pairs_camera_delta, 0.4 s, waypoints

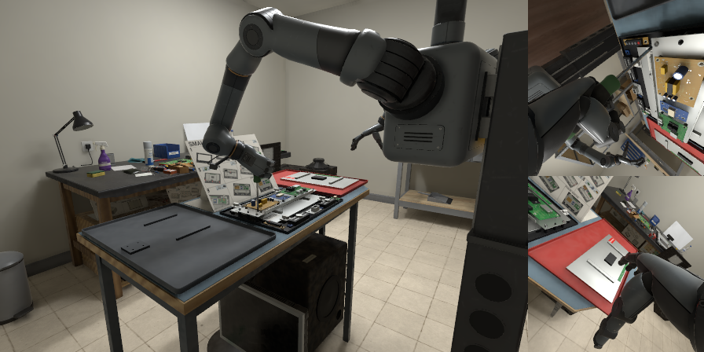R 505 -123 1379, 1 98 22, -83 -11 54, 96, tips 17 -26 116, 31 121 114, 6 122 115, -20 122 111. L 22 -20 984, 57 10 81, -65 -55 53, 0, tips 23 -35 94, 25 -44 67, 6 -38 65, -13 -36 58. Base. Camera 370, -1 -98 -22

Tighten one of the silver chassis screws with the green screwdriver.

R: position x=+0 y=+0 z=+0 thumb thumb_x=+0 thumb_y=-3 thumb_z=-2 index index_x=+0 index_y=+0 index_z=+1 middle middle_x=+0 middle_y=+0 middle_z=+0 ring ring_x=+0 ring_y=+0 ring_z=+0 | L: position x=-17 y=-4 z=+10 rotation rx=-0.2 ry=-16.9 rz=-3.3 thumb thumb_x=+0 thumb_y=-1 thumb_z=+0 index index_x=+0 index_y=-2 index_z=-4 middle middle_x=+0 middle_y=-6 middle_z=+1 ring ring_x=+0 ring_y=-6 ring_z=+3 | base forward=+0 left=+0 turn_left=+0.0
